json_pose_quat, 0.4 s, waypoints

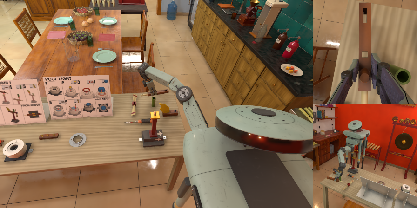R 881 176 82, 5 -32 -95, -99 -16 0, 23. Base. Camera -105 362 1020, 67 -15 -73, -15 -99 7
{"arm": {"position": [0.881, 0.176, 0.082], "rotation": [0.105, 0.752, -0.639, 0.124], "gripper": 0.023}, "base": [0.000, 0.000, 0.000]}

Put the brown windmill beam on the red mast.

{"arm": {"position": [0.857, 0.181, 0.147], "rotation": [0.091, 0.866, -0.484, 0.089], "gripper": 0.000}}
